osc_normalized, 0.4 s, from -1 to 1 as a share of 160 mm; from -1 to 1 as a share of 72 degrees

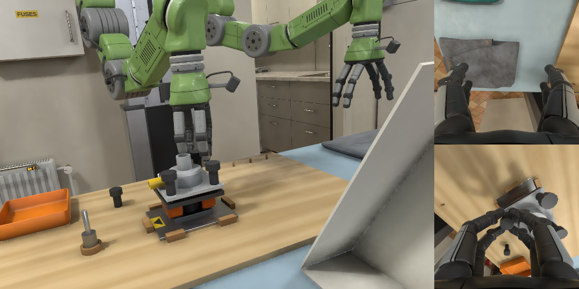R 534 -98 116, 0 0 -100, 87 -50 0, 5, tips 19 -10 147, 18 11 147, -18 11 146, -18 -11 147. L 478 386 153, 0 0 -100, 0 -100 0, 126, tips 18 74 147, 18 -74 147, -18 -74 147, -18 74 147. Base. Camera 1091 -290 280, -89 38 -25, 41 91 -9

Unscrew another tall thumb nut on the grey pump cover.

[0.002, -0.001, 0.001, -0.001, 0.001, 0.094, 1.00, 0.000, 0.023, 0.000, 0.000, -0.025, 0.001, 0.000, -0.019, 0.001, 0.000, 0.025, 0.001, 0.000, 0.000, 0.000, 0.000, 0.000, 0.000, -1.00, 0.000, 0.000, 0.000, 0.000, 0.000, 0.000, 0.000, 0.000, 0.000, 0.000, 0.000, 0.000, 0.000, 0.000, 0.000]
